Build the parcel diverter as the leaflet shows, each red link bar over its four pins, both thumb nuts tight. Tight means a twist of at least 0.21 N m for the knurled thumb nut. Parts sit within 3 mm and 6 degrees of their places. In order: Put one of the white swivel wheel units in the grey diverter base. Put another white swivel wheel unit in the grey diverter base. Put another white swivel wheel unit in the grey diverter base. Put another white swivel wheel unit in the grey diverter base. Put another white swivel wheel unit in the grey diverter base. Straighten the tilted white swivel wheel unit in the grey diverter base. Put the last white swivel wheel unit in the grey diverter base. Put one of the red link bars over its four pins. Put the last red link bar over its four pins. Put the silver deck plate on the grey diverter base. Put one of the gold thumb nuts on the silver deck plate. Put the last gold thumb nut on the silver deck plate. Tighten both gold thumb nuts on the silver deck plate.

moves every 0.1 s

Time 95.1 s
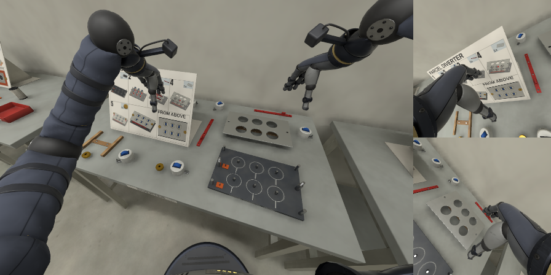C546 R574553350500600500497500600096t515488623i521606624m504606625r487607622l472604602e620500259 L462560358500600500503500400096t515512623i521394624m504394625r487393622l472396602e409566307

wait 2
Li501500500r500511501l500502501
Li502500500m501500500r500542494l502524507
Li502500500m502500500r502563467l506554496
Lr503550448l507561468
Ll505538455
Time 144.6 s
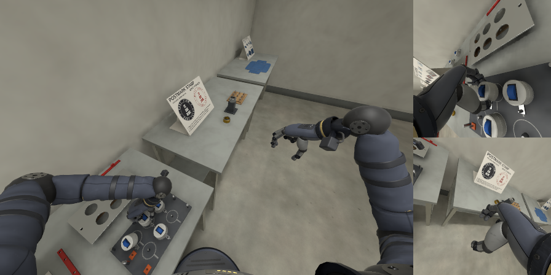C546 R575597331500600500441500581061t515508624i524585625m506585625r490540566l478539559e621600262 L437662293499595468600500498042t515483624i524425626m506426626r490458556l478459551e394585288

hold
hold
hold
L501502498502499500500
L501506496504498501500
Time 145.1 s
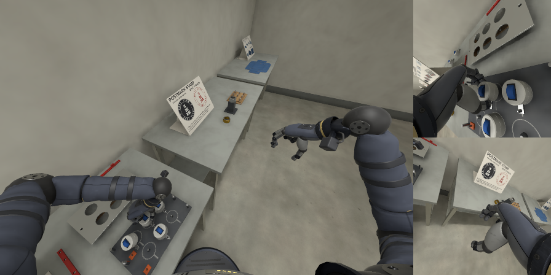C546 R575597331500600500441500581061t515508624i524585625m506585625r490540566l478539559e621600262 L437663292499595470600500499042t515483624i524425626m506426626r490458556l478459551e393585288

L501508497
L500509499t503474494r500499499l500499500
L500509500501500500500
L500508500
L500505500
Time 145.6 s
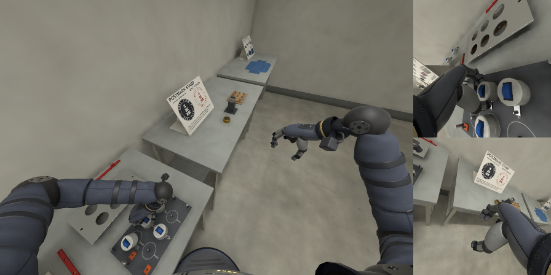C546 R575597331500600500441500581061t515508624i524585625m506585625r490540566l478539559e621600262 L437667292499596472600501500042t515483624i524425626m506427626r490457556l478458551e395588287

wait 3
Lt501487498i499507499m500507498
Lt501500500i500500501m500501500
Lt500501500i500498500m500499500
Lt500502500i500498500m500497500
Lt500503500i500497499m500496500
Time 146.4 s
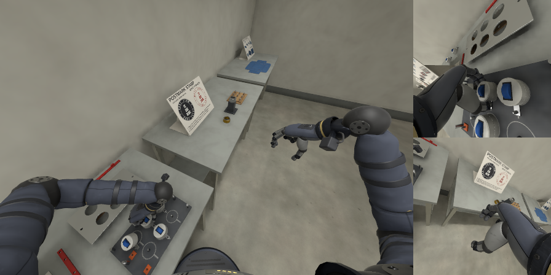C546 R575597331500600500441500581061t515508624i524585625m506585625r490540566l478539559e621600262 L437667292499596472600501500048t515485624i524422626m506424626r490457556l478458551e395588287

Lt500507500i500493500m500491500r500501502l500501501
Lt500507500i500492500m500491500r501503503l501502505
Lt500504500i500495500r500502506l500501503
Lr500501504l501501505
Ll501501504
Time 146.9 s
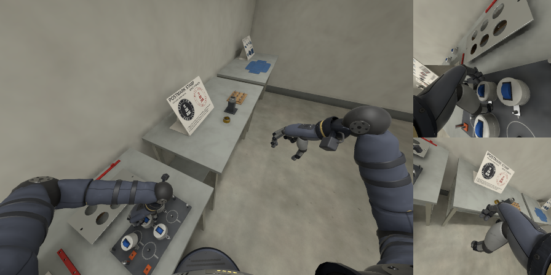C546 R575597331500600500441500581061t515508624i524585625m506585625r490540566l478539559e621600262 L437668292499596472600501500063t515492624i524415626m506414626r490460561l478460556e395588287

L500495500r500500502
L500485500r500500502l500500502
L496476499501498499500r500500502l500500502
L488471496502496498500r500500502
L473476492504491494500t500501500i500499500r500500502e464474473
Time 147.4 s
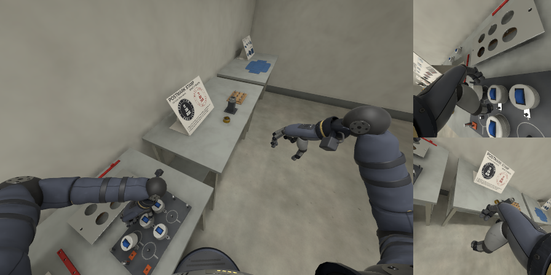C546 R575597331500600500441500581061t515508624i524585625m506585625r490540566l478539559e621600261 L434657291503597475600498505063t515492624i524415626m506414626r490460564l478461560e389584285

L454488487508484488500r500500502e448465447
L441497485508482485500m500499500e447461428
L437500487504485485500e460461427
L438500496498493489500
L440499507492503493500
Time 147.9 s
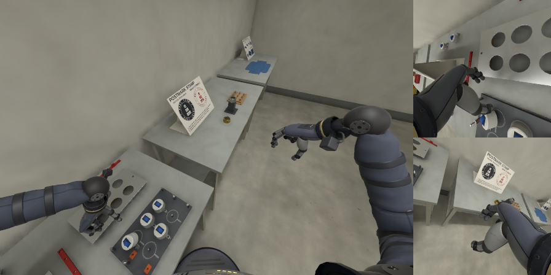C545 R575596331500600500441500581061t515508624i524585625m506585625r490540566l478539559e622600262 L403655287531594483593475527064t515493624i524414626m506413626r490460566l478461560e367564253

L443499516487511496500
L445500522483518498500
L445501520481521499500
L443501512482518499500
L445500494488510502500
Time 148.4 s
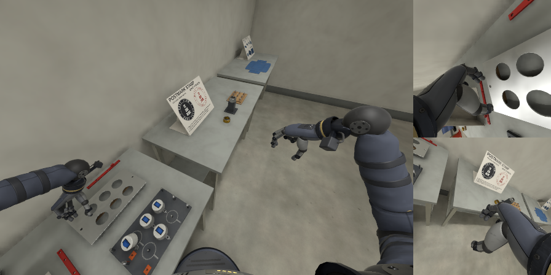C546 R575597331500600500441500581061t515508624i524585625m506585625r490540566l478539559e621600261 L371655294524581447597475506064t515493624i524414626m506413626r490460566l479461560e367564255

L451500473497500507500
L458500458503493510500
L463499451508489510500
L465498449510486510500
L466498448510484510500
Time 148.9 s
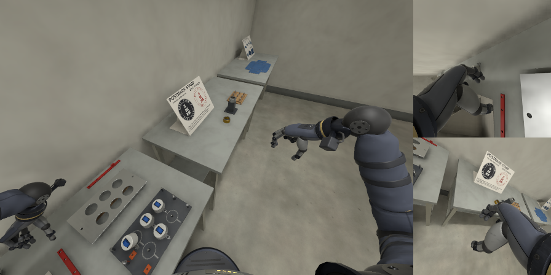C545 R575597331500600500441500581061t515508624i524585625m506585625r490540566l478539559e621600262 L348655271518589459597490522064t515493624i524414626m506413626r490460566l479461560e364556238

L467499448509484509500
L467500448510484508500e502481464
L466500448510484507500e504484466
L466500448510484506500
L465500448510483506500
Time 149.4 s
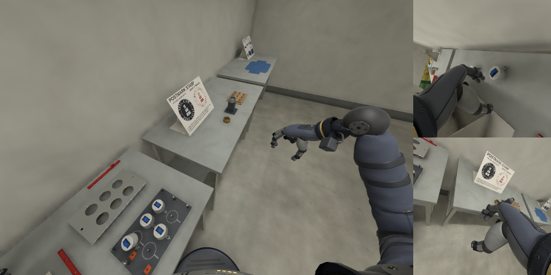C546 R575597331500600500441500581061t515508624i524585625m506585625r490540566l478539559e621601261 L331656245515597480588496547064t515493624i524414626m506413626r490460566l479461560e365546218

L465500447510483505500
L466499448510483504500
L466499449511483503500
L469500453510485503500e504501487
L473502459508487502500e503506490
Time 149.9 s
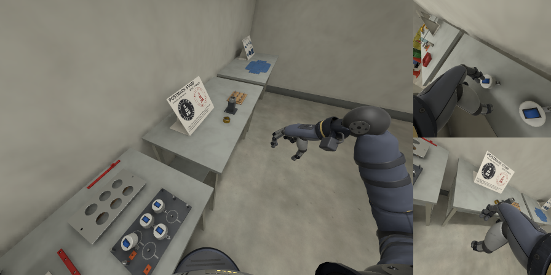C546 R575597331500600500441500581061t515508624i524585625m506585625r490540566l478539559e621600262 L311656216511599506567489573064t515493624i524414626m506413626r490460566l479461560e368542209

L480506470506490501500
L488511483504494501500
L494510493
L497504498500499500500
L500501500
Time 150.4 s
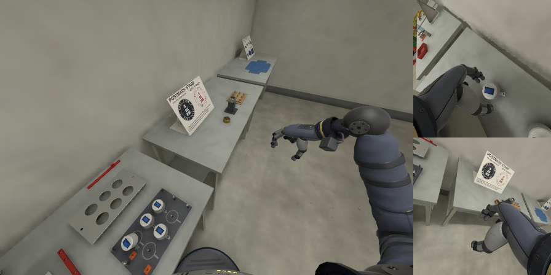C546 R575597331500600500441500581061t515508624i524585625m506585625r490540566l478539559e621600261 L306660209510599512561485578064t515493624i524414626m506413626r490460566l479461560e368547209

hold
hold
L499507499
L499514498
L499516499e494510521
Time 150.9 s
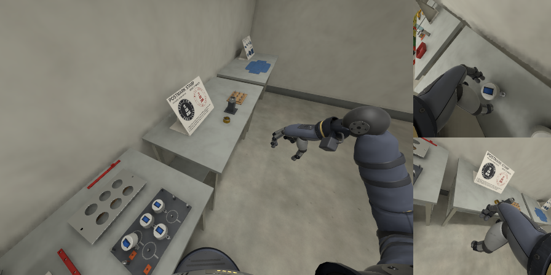C546 R575597331500600500441500581061t515508624i524585625m506585625r490540566l478539559e621600262 L306663209510599512561485578064t515493624i524414626m506413626r490460566l479461560e367549212

L498515500e493509536
L499514500e492510538
L500513500t500498500i499501500m500502500
L500509499t500495500i499504500m500505500
Li500504500
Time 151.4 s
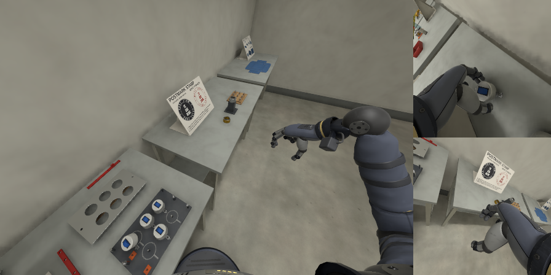C546 R575597331500600500441500581061t515508624i524585625m506585625r490540566l478539559e621600261 L305670208510599512561485578058t515490624i523416626m506417626r490460566l479461560e364554228

Lt500495500i500504500m500505500
L501500500t500496500i500505500m500506500
Lt500496500i500505500m500506500
Lt500496500i500505500m500506500
Lt500496500i500506500m500506500
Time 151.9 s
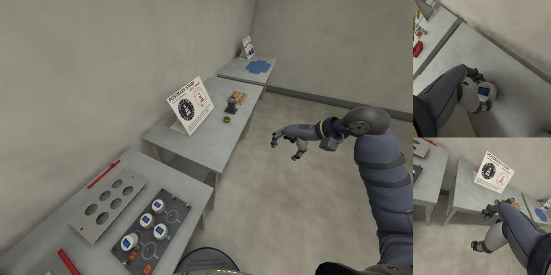C546 R575597331500600500441500581061t515508624i524585625m506585625r490540566l478539559e621600261 L305670208510599512561485578047t515485625i524423626m506424626r490460566l479461560e364554228

Lt500501500i500502500m500501500
Lt500493499i500503499m500504498r500500499l500500499
Lt501482497i499507498m500507497r500500497l500500497
L501493500t502473494i499511498m500511496l501500497
L501483500m500511497r500500497
L502470501i499513498m500513497r500500497l501499498e505471475
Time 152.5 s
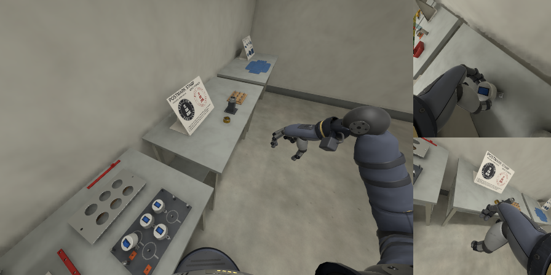C546 R575597331500600500441500581061t515508624i524585625m506585625r490540566l478539559e621600261 L306667208510599511561485578043t516483624i524424625m506425625r490460563l479461557e365551224

L505460505500501500500t501476495l501500498
L514463519498506501500m500514496r500500497l500500498
L526474536497512502500l500500498
L533486548496515503500r500499497l500500498
L536494553495516503500e503490498
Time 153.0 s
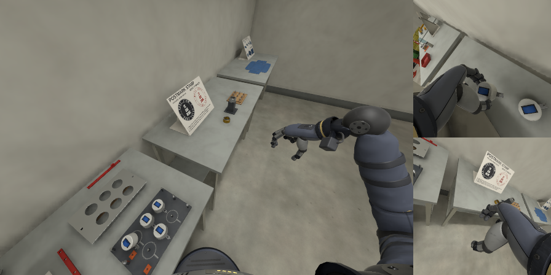C546 R575597331500600500441500581061t515508624i524585625m506585625r490540566l478539559e621600262 L315651222507600505572491568043t515483624i524425625m506425626r490460559l479460554e368533216

L538499553495517502500r500499498l500499498
L538499552495517501500
L538499551495516501500
L538498551495516501500r499499499l500499499
L538498551494517500500
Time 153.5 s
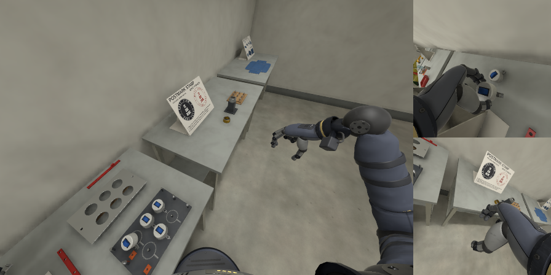C546 R575597331500600500441500581061t515508624i524585625m506585625r490540566l478539559e621600262 L336649250503600493590500543043t515483624i524425625m506425626r490459557l478459552e367536219

L538498550494517499500
L538498550494516499500r500498499
L538498551494516499500
L538498551494516499500
L538498549495516498500
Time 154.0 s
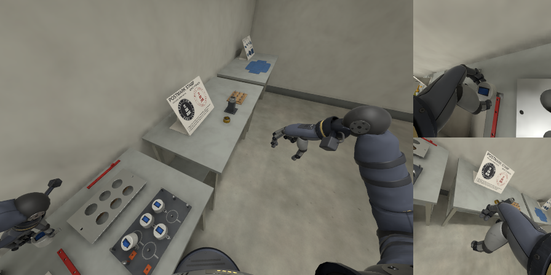C546 R575597331500600500441500581061t515508624i524585625m506585625r490540566l478539559e621600262 L357648278500598480599502512043t515483624i524425625m506425626r490457556l478458551e364550231

L543499534498513497500
L549500514502509496500
L554502500504511495500
L558503494504517494500
L561504498504522494500t502475495
